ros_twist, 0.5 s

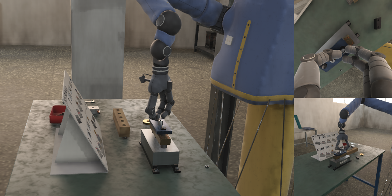R 615 194 143, -6 -4 -100, -83 -55 7, 3, tips 0 -14 159, 15 14 161, -15 8 159. Base. Camera 1184 1355 604, -39 -88 -29, -92 39 5

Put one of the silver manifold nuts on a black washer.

twist: {linear: {x: 0.012, y: 0.001, z: -0.001}, angular: {x: 0.00, y: 0.00, z: -1.55}}
gripper: {position: 0.000}
thumb: {thumb_x: 0.000, thumb_y: 0.000, thumb_z: 0.000}
index: {index_x: 0.000, index_y: 0.000, index_z: 0.000}
middle: {middle_x: 0.000, middle_y: 0.000, middle_z: 0.000}
cmd_vel: {linear: {x: 0.000, y: 0.000}, angular: {z: 0.000}}
